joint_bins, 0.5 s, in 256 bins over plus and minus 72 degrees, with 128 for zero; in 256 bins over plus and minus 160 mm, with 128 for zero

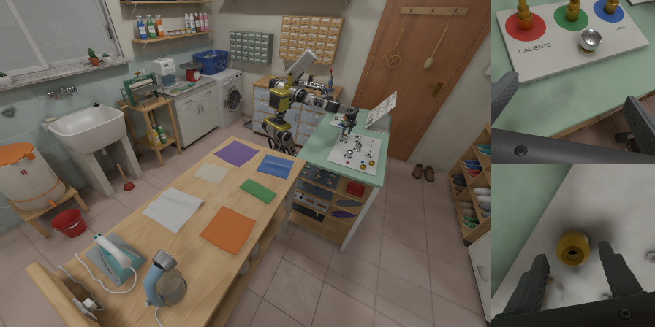R joints 60 110 -77 109 -86 72 -72, 258 -531 898, 0 0 -100, 95 -31 0, 52. L joints 83 5 -92 55 -49 54 115, 519 -142 952, -11 -77 -63, -99 14 0, 110. Torso joints 394. Base. Camera -1332 -1322 1797, 44 64 -63, 83 -56 1

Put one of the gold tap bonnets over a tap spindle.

126 126 124 127 126 122 129 110 128 128 128 128 128 128 128 255 128 128 128 128
